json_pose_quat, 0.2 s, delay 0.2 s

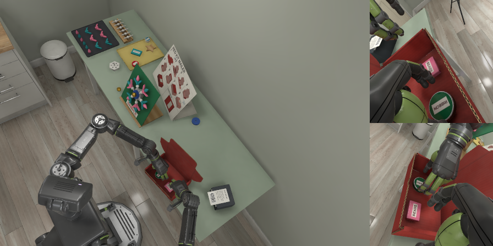R 480 -134 982, 0 0 -100, 14 99 0, 65, tips 15 7 124, 24 86 126, 6 86 125, -10 40 66, -21 39 60. L 476 27 900, 0 0 -100, -16 99 0, 64, tips 15 -7 124, 24 -86 125, 6 -87 125, -10 -40 66, -21 -39 59. Base. Camera 207 -362 2444, 34 33 -88, 82 -57 10
{"right": {"position": [0.480, -0.134, 0.982], "rotation": [0.000, 0.068, 0.998, 0.000], "gripper": 0.065, "thumb": [0.015, 0.007, 0.124], "index": [0.024, 0.086, 0.126], "middle": [0.006, 0.086, 0.125], "ring": [-0.010, 0.040, 0.066], "little": [-0.021, 0.039, 0.060]}, "left": {"position": [0.476, 0.027, 0.900], "rotation": [0.001, -0.079, 0.997, 0.002], "gripper": 0.064, "thumb": [0.015, -0.007, 0.124], "index": [0.024, -0.086, 0.125], "middle": [0.006, -0.087, 0.125], "ring": [-0.010, -0.040, 0.066], "little": [-0.021, -0.039, 0.059]}, "base": [0.000, 0.000, 0.000]}

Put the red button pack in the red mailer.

{"right": {"little": [-0.021, 0.039, 0.059]}, "left": {"position": [0.476, 0.033, 0.944], "rotation": [0.001, -0.078, 0.997, 0.002], "gripper": 0.069, "thumb": [0.015, -0.004, 0.124], "index": [0.024, -0.090, 0.125], "middle": [0.006, -0.090, 0.125]}}
